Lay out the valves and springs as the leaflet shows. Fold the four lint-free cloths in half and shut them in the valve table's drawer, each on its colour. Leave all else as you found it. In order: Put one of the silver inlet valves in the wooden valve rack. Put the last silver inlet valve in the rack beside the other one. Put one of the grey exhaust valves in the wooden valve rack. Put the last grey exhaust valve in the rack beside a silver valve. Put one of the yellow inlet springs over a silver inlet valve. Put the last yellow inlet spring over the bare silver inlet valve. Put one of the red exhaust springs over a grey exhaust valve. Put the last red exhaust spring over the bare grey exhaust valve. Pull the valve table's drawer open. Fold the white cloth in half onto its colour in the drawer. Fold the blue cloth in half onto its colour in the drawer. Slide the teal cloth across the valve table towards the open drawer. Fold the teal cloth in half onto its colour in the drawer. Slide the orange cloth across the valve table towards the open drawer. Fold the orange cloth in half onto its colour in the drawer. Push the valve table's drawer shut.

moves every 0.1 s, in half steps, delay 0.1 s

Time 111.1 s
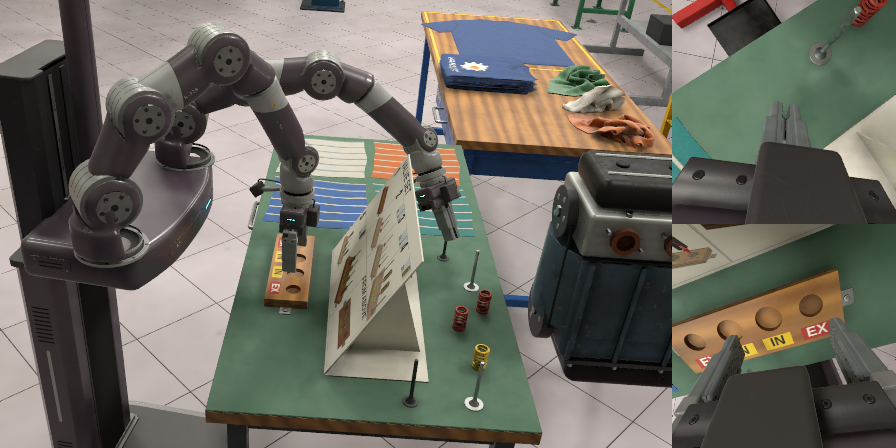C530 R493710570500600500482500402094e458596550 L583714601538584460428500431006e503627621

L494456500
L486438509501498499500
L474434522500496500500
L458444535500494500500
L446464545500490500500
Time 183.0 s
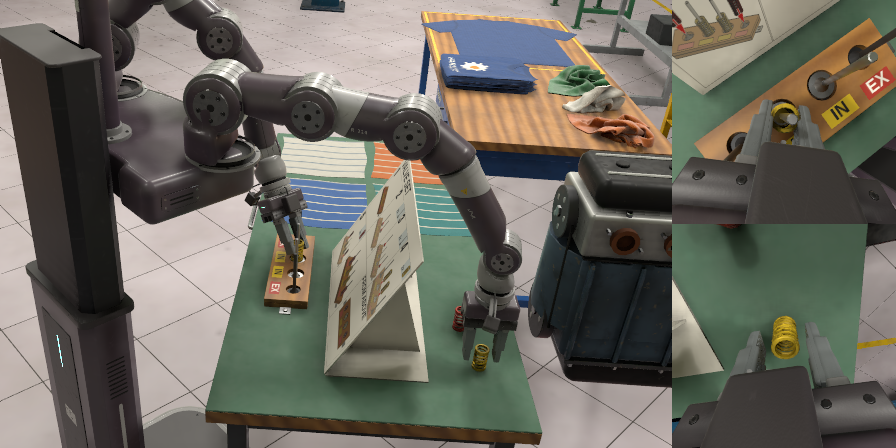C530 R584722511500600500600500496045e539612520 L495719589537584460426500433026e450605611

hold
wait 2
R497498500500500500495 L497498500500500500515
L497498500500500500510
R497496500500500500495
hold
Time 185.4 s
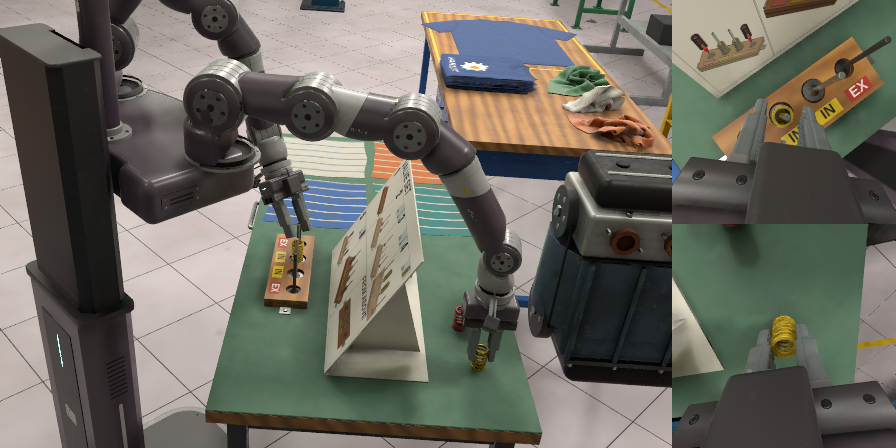C530 R583722511500600500600500496026e539611520 L495703590537584461427501432036e446588611

L475432543503490506500
L465458569506484508500
Re500500500 L461474581506480508500e485458536
Re500500500 L459480586506478511500e488464538
Re500502500 L459482591506478511500e484466540
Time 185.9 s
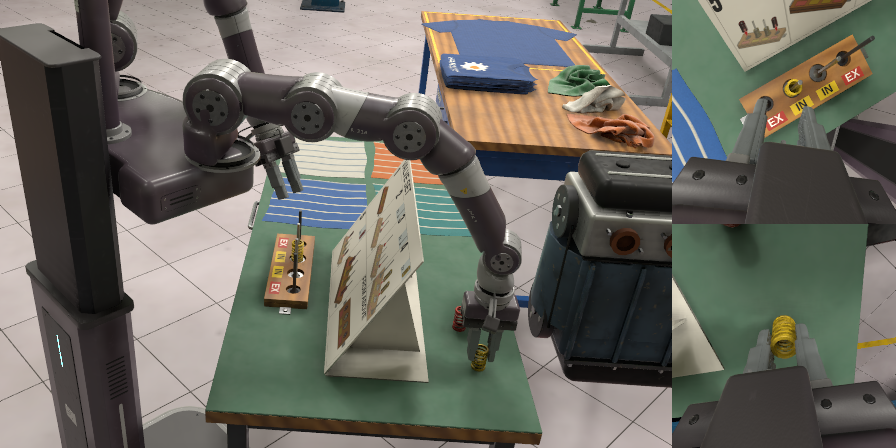C530 R583722511500600500600500496026e539611520 L488689603538587468435500424036e440575617

L458482590507478510500
L458482590509478511500
L457484589509480511500
L454490589506480511500
L451498586503480511500
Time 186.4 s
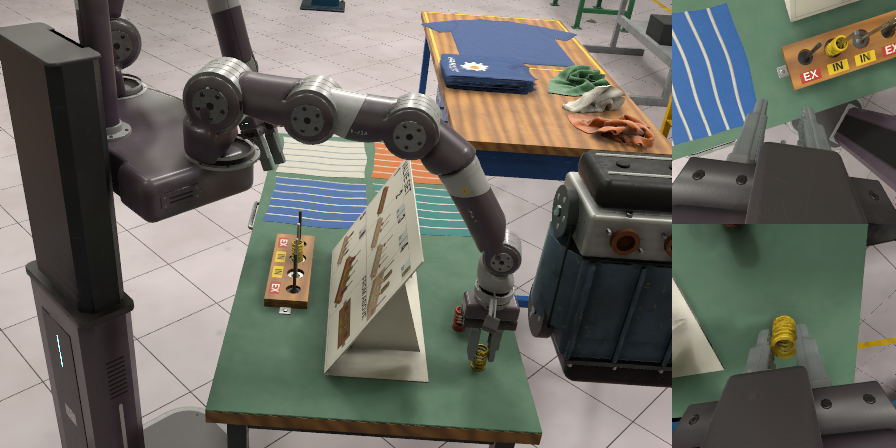C530 R583722511500600500600500496026e539611520 L478684628535592480451500413036e435567627

L451500586503480511500
L451500589503480511500
L451502589503478511500
L450504587503478511500
Re500500500 L451504586503480511500e493496560
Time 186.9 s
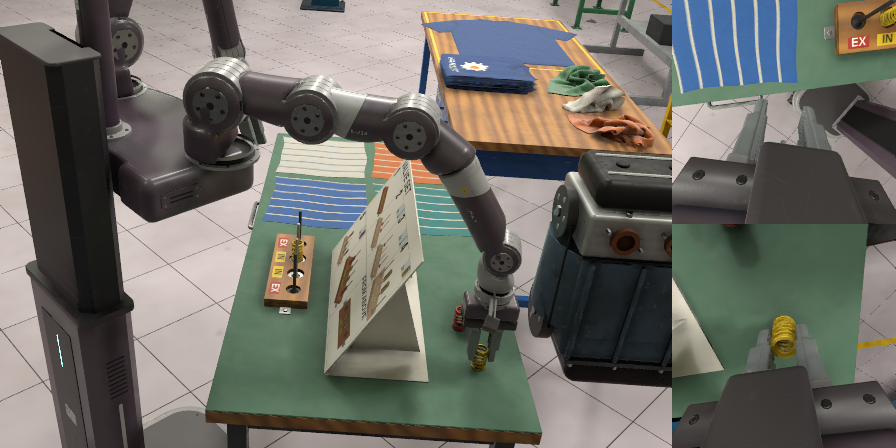C530 R583722511500600500600500496026e539611520 L465684651529595488469497405036e431564641

L451504586503480511500
L448506586503480511500
L447506585503480511500
L447506582503480511500
L448508580503480511500
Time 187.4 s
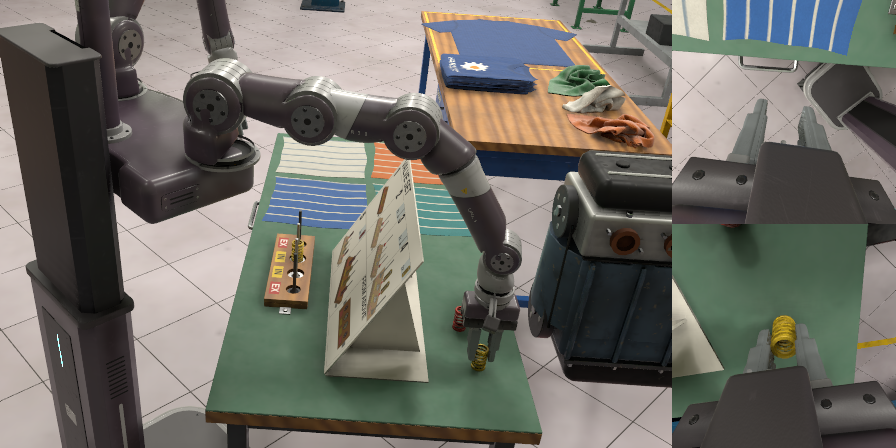C530 R583722511500600500600500496026e539611520 L453685675521598494487497401036e427564657

L448506583503480511500
L450504587504480510500
L452504582503480508500
L458504573502482510500
L467502557503488508500
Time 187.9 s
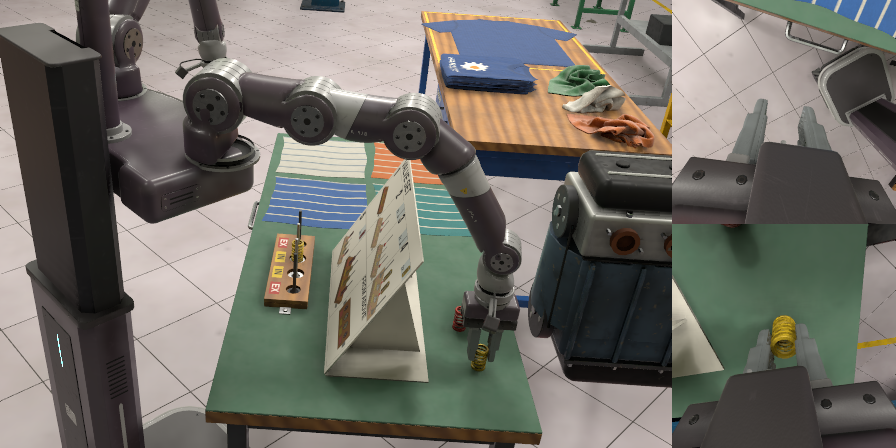C530 R583722511500600500600500496026e539612520 L439687699513599499508498400036e419570669

L475500540503490506500
L485500522
L493500507
hold
L497498500
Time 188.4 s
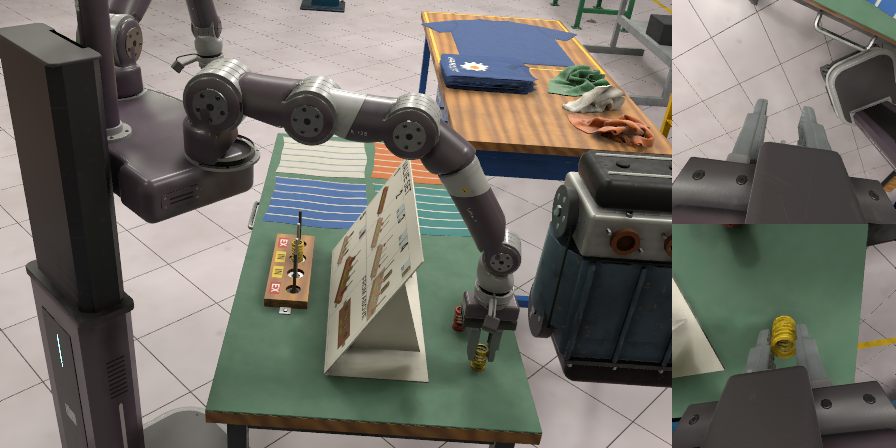C530 R583722511500600500600500496026e539611520 L435687707509600501514500401036e417571671

hold
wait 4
R497476500
R499452501
R499424501
R499404501
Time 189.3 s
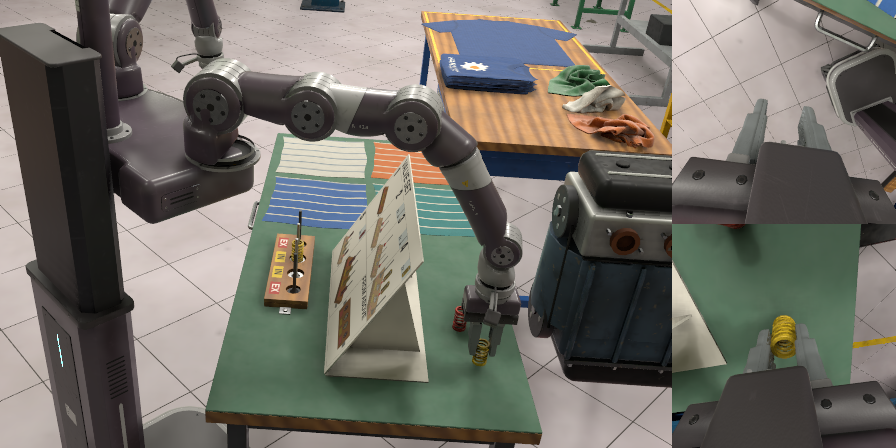C530 R584717511500600500600500496026e539606520 L435687707509600501513500401036e417571671

R500396497
R497398494
R491404497
R486406503
R482406507
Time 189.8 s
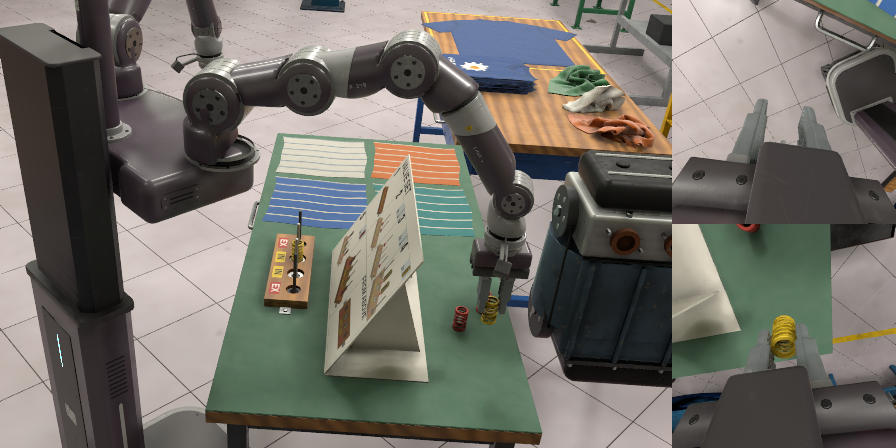C530 R583692510501600500600499496026e535584520 L435687707509600501513500401036e417571671

R476406513
R471408519
R464412523
R454418531
R444424538
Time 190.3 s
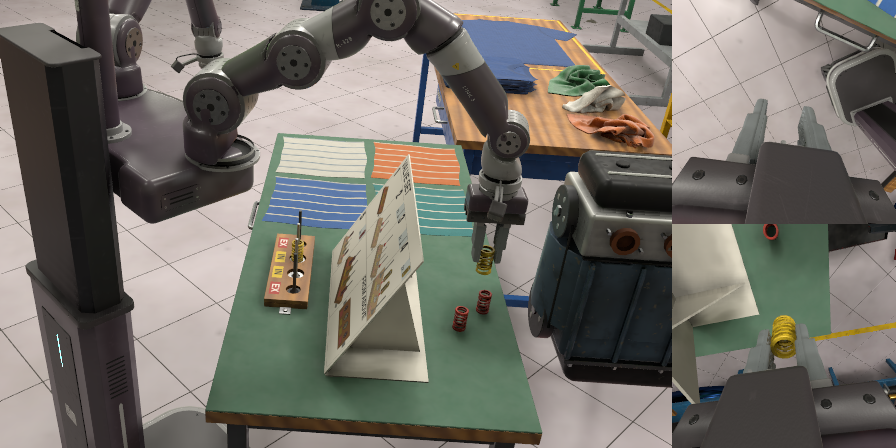C530 R577667515501600500600499496026e525563524 L435687707509600501513500401036e417571671

R443428539
R444432541
R440444542
R433458547
R426474551
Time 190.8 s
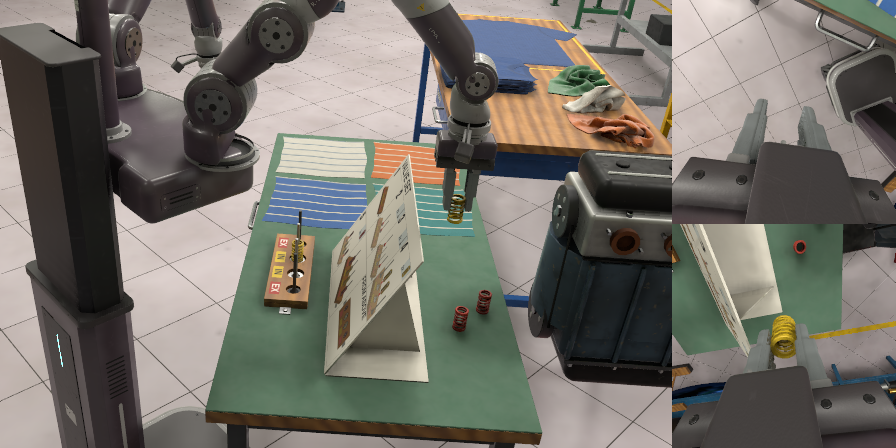C530 R560648527501600500600499496026e506543532 L435687707509600501513500401036e417571671

R421488554
R421498554
R423506554
R428520555
R430534555
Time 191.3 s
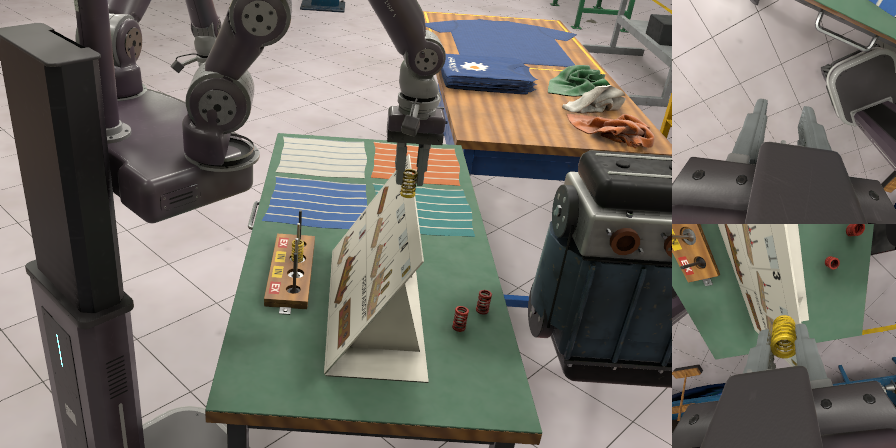C530 R540647542501600499600499496026e494537539 L435687707509600501513500401036e417571671

R430544552
R429548548e501510528
R426550545
R426550545
R429550545
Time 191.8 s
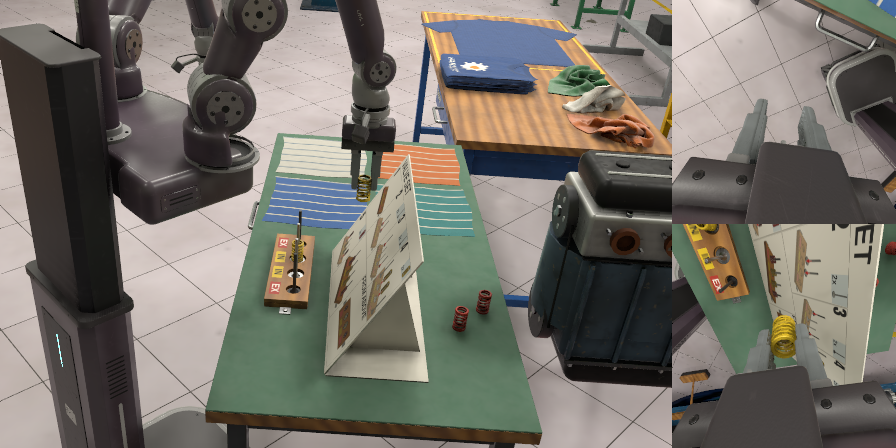C530 R523659554500600499600500496026e494538546 L435687707509600501514500401036e417571671

R432552548
R434550545
R434550542
R434550542
R437548545
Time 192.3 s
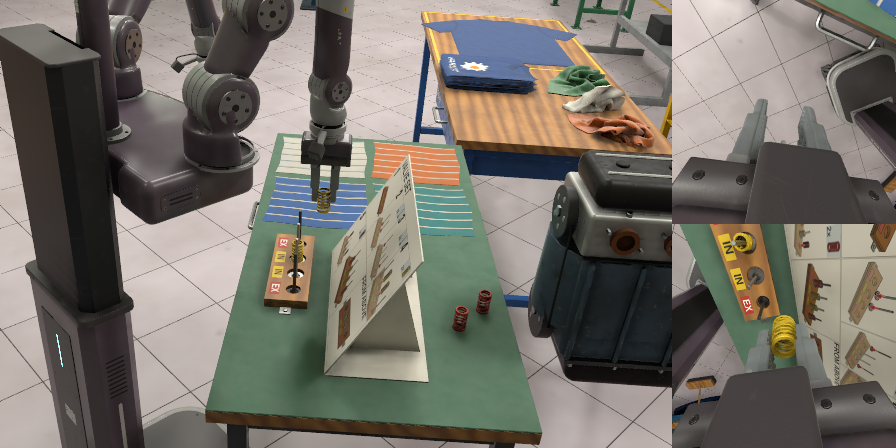C530 R503675568500600499600500496026e499549568 L435687707509600501513500401036e417571671

R450556535
R466564521
R486556509
R497540500
R500520497
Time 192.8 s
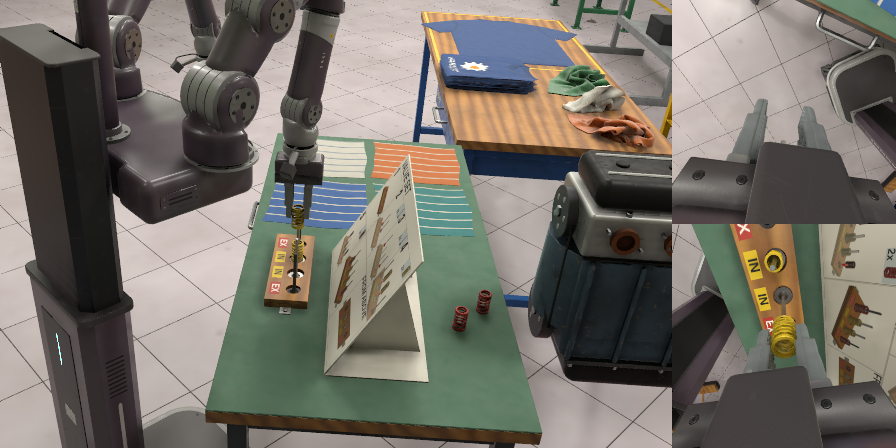C530 R494689575500600499600500496026e501562583 L435687707509600501513500401036e417571671

Re482502475
hold
hold
hold
hold
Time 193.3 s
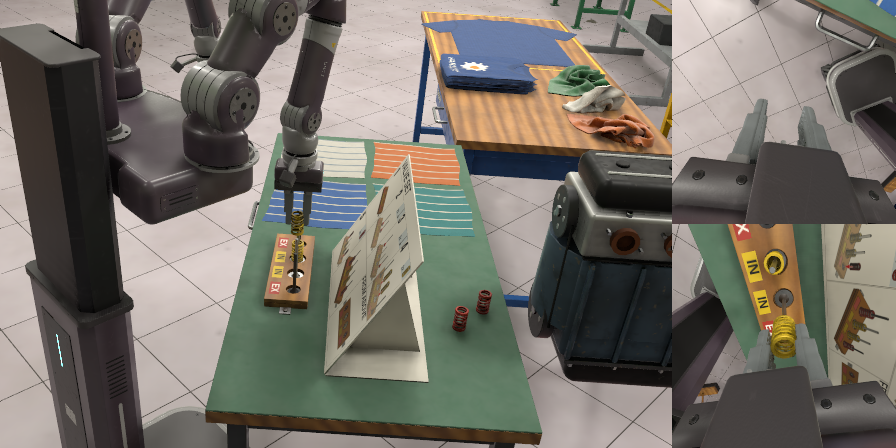C530 R494691575500600500600500496026e502565584 L435687707509600501513500401036e417571671

R503500497
R504500496
R501500496
hold
hold
hold
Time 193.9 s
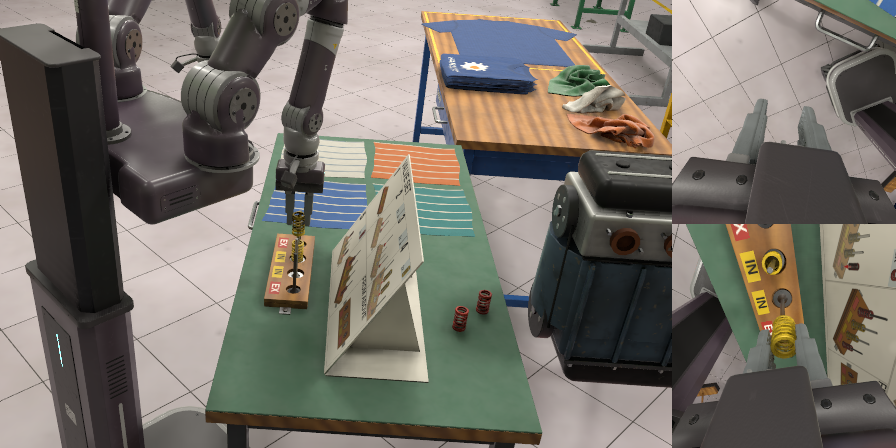C530 R495692575500600500600500496026e503566584 L435687707509600501513500401036e417571671

R497506494
R494514492
R496522493e504524504 Le501502501
R498526496
R500528497
